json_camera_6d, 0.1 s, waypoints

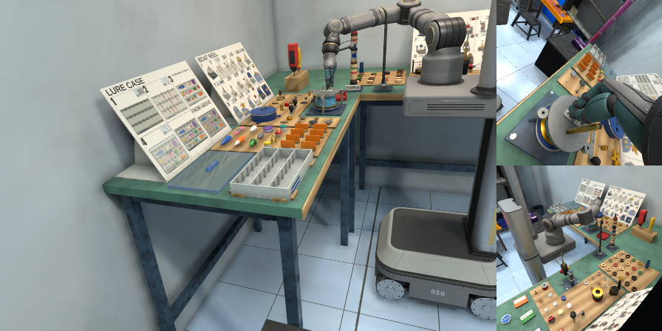R 321 -319 1361, 11 90 41, -43 42 -80, 0, tips 12 34 104, 19 40 105, 6 48 106. Base. Camera 1223, -11 -90 -42
{"arm": {"position": [0.321, -0.319, 1.361], "rotation": [0.896, 0.087, -0.436, -0.430, 0.418, -0.800], "gripper": 0.000, "thumb": [0.012, 0.034, 0.104], "index": [0.019, 0.040, 0.105], "middle": [0.006, 0.048, 0.106]}, "base": [0.000, 0.000, 0.000]}

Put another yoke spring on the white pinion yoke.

{"arm": {"position": [0.322, -0.315, 1.363], "rotation": [0.898, 0.085, -0.432, -0.426, 0.417, -0.803], "gripper": 0.000, "thumb": [0.013, 0.040, 0.102], "index": [0.019, 0.042, 0.104], "middle": [0.006, 0.042, 0.103]}, "base": [0.001, -0.001, -0.001]}
